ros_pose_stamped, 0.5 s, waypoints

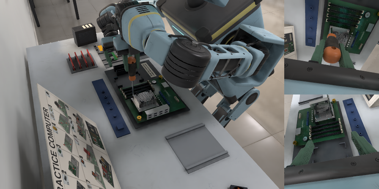R 397 -137 130, 0 82 -57, 100 1 0, 90. L 405 25 208, 0 1 -100, -100 3 0, 31. Base. Camera 659 735 732, -29 -69 -66, -92 40 -2
right_pose: {position: {x: 0.3966, y: -0.1373, z: 0.1302}, orientation: {x: -0.625, y: -0.629, z: -0.327, w: 0.327}}
right_gripper: {position: 0.0901}
left_pose: {position: {x: 0.4054, y: 0.0255, z: 0.2079}, orientation: {x: -0.697, y: 0.717, z: 0.003, w: 0.003}}
left_gripper: {position: 0.0314}
base: {forward: 0.0000, left: 0.0000, turn_left: 0.000}

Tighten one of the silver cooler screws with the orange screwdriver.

right_pose: {position: {x: 0.3972, y: -0.1369, z: 0.1300}, orientation: {x: -0.625, y: -0.629, z: -0.327, w: 0.327}}
left_pose: {position: {x: 0.4053, y: 0.0254, z: 0.2078}, orientation: {x: -0.590, y: 0.807, z: 0.003, w: 0.003}}
left_gripper: {position: 0.0000}
base: {forward: -0.0002, left: 0.0000, turn_left: 0.000}
